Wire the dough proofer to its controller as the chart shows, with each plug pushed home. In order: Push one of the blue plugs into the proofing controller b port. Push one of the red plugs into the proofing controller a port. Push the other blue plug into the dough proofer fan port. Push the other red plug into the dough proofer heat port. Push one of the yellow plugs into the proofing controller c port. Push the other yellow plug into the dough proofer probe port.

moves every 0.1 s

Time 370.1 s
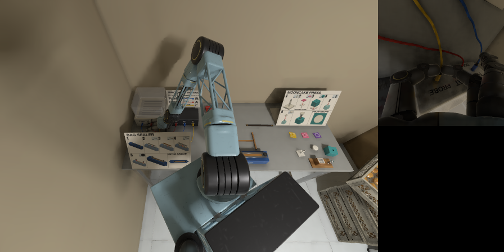C557 R439765413452586519412455482000t500487657i530596676m500509660r470596676e519600406 E468557

R500500506
hold
R501500506
R501500507
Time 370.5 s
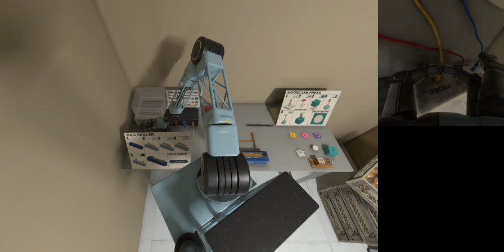C557 R439765413452586519412455482000t500487657i530595676m500509660r470595676e519601406 E468557

hold
R500500507
R499500506
R500500506
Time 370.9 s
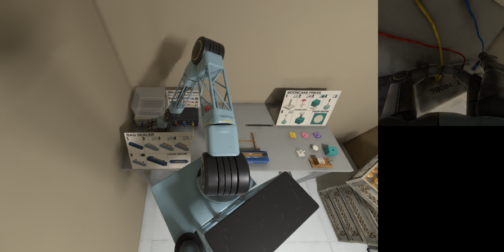C557 R439765414452586519412455482000t500487657i530595676m500509660r470595677e520601406 E468557

hold
R500499506
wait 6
R500500504
hold
R500500503
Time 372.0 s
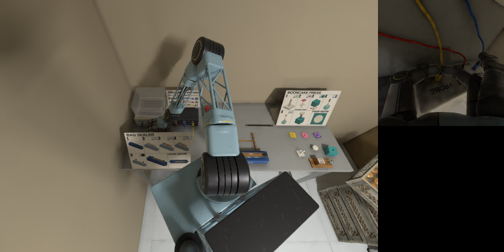C557 R439766414452586519412455482000t500487657i530595676m500509660r470595677e520601406 E468557

R500499502
R500499501
R500500501
R500500500
R500500499
R500500498
hold
R500500498
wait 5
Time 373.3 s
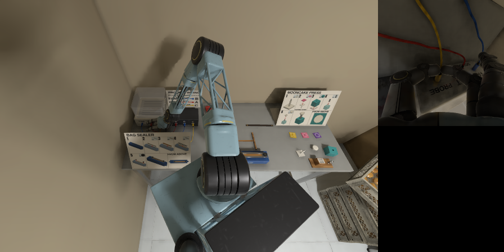C557 R439766414452586519412455482000t500487657i530595676m500508660r470595677e520601406 E468557

hold
Rt500511493i500503499m500482488r500502498
R501500499t500503497i500514493m500493495r500514492
Rt500494500i500517491m500507499r500520488
Rt500491501i500520487m500511500r500522486
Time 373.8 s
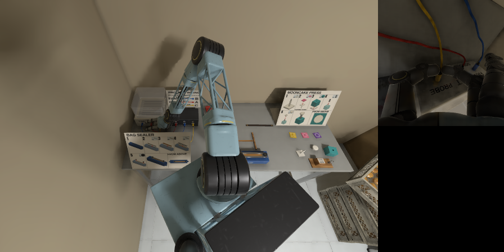C557 R439766414452586519412455482004t500484657i530609669m500512659r470611668e520601406 E468557

R500500499t500491502i500516489m500512501r500518487
R500499500t500494500i500513490m500507501
R500498500t500498500
R501497499
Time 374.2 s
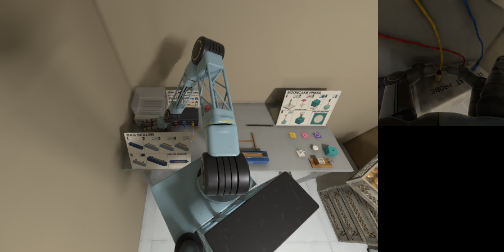C557 R439765414452586519412455482020t500477658i530624657m500521660r470625657e520600406 E468557

R502496498m500499500
R502495498
R503493497
R503492497
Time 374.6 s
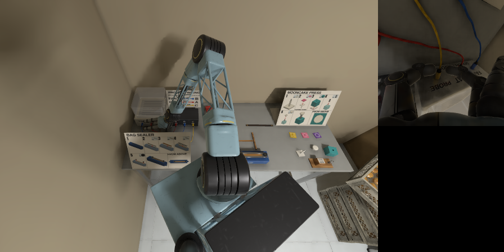C557 R440763413452586519412455482019t500477658i530624657m500520660r470625657e520598405 E468557

R503491496
R503491497
R503492497
R503494498
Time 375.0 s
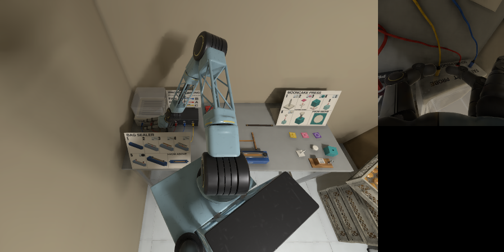C557 R442760411452586519412455482019t500477658i530624657m500520660r470625657e521595405 E468557

R502496498
R501497499
hold
hold
hold
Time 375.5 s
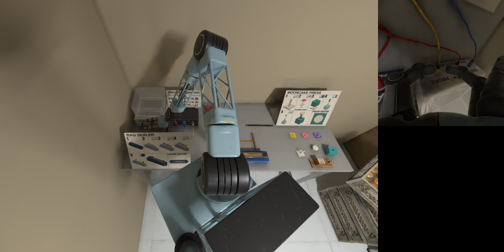C557 R442759411452586519412455482019t500477658i530624657m500520660r470625657e522594404 E468557

R502495500500499499500
R504489499499498498500
R507481498498498497500
R509477496497497496500
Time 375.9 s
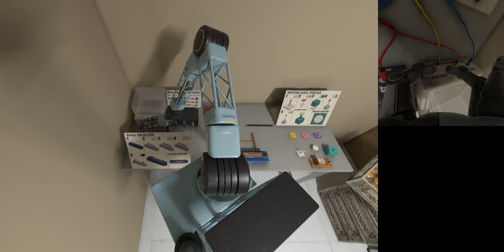C557 R444754411454587516412457481019t500477658i530624657m500520660r470625657e521588403 E468557

R511471495496496494500
R512469494495496493500
R512469494495495492500
R512472495494495492500
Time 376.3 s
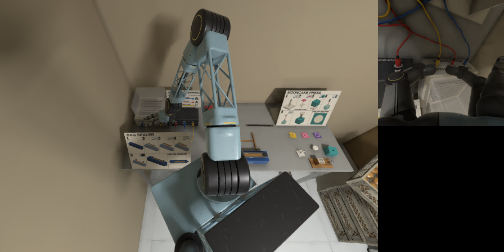C557 R449742408462592509409464477019t500477658i530624657m500520660r470625657e518572396 E468557

R511475496494494491500
R510477496494494490500
R509478496494494490500e477472484
R508479496494494490500
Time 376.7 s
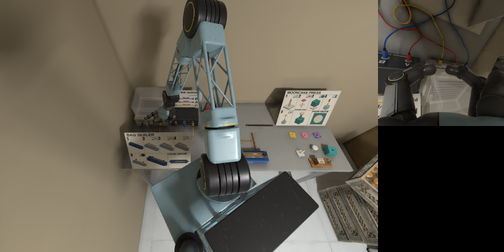C557 R454734406473596499407474473019t500478658i530624657m500520660r470625657e512561389 E468557

R508479496493494491500e479478484
R508480495493494491500
R506476494494494491500
R506474492494494490500
